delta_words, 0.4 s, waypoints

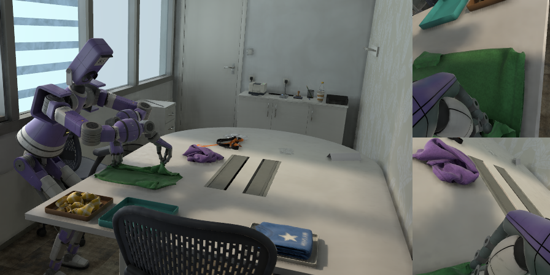R -189 701 2111, 0 100 0, 90 0 44, 0, tips 15 40 125, 22 52 126, 3 50 126, -13 47 121. L -463 748 2152, -8 99 15, -44 -17 88, 0, tips 13 -59 118, 22 -49 125, 4 -41 121, -12 -47 121. Base. Camera 782, 1 26 97, 100 -6 0

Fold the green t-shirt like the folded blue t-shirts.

R left 10 down 30 near 40 cw 3t503525490i498486494m502492495r500501501 L left 4 down 2 near 4 tipaway 0t508473480i497524486m501505498r500499501 B500500500
